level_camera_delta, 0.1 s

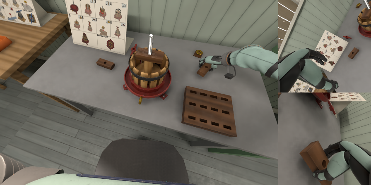R 378 458 402, 21 95 23, -74 0 67, 39, tips 13 11 104, 20 63 105, 5 63 105. L -361 63 284, -18 98 9, -44 0 -90, 56, tips 13 -5 104, 20 -74 105, 6 -73 105. Base. Camera 499, -1 89 46, 100 2 0

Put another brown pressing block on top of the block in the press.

R494456499500496500485t501518497i499492499m500491497 L500500500500500500500t500500500i499500499 B500500500
